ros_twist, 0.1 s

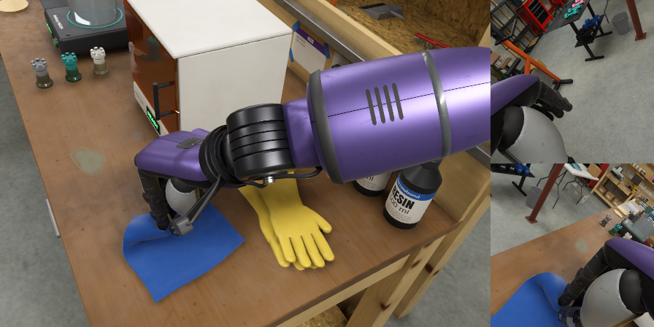R 647 -831 924, 4 -2 -100, 88 -48 5, 0, tips 27 66 217, 38 91 221, 7 87 219, -22 88 213, -48 92 191. L 768 -15 1038, 0 0 -100, -100 0 0, 168, tips 26 19 216, 37 -182 218, 7 -183 219, -22 -184 213, -49 -181 180. Camera 432 -368 1582, 13 -70 -70, -96 -26 8

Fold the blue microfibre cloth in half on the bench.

right_twist: {linear: {x: -0.069, y: 0.040, z: -0.004}, angular: {x: 0.08, y: 0.02, z: 0.13}}
right_gripper: {position: 0.000}
right_thumb: {thumb_x: 0.000, thumb_y: 0.000, thumb_z: 0.000}
right_index: {index_x: 0.000, index_y: 0.000, index_z: 0.000}
right_middle: {middle_x: 0.000, middle_y: 0.000, middle_z: 0.000}
right_ring: {ring_x: 0.000, ring_y: 0.000, ring_z: 0.000}
right_little: {little_x: 0.000, little_y: 0.000, little_z: 0.000}
left_twist: {linear: {x: -0.001, y: 0.000, z: 0.000}, angular: {x: 0.00, y: 0.00, z: 0.00}}
left_gripper: {position: 0.168}
left_thumb: {thumb_x: 0.000, thumb_y: 0.000, thumb_z: 0.000}
left_index: {index_x: 0.000, index_y: 0.000, index_z: 0.000}
left_middle: {middle_x: 0.000, middle_y: 0.000, middle_z: 0.000}
left_ring: {ring_x: 0.000, ring_y: 0.000, ring_z: 0.000}
left_little: {little_x: 0.000, little_y: 0.000, little_z: 0.000}
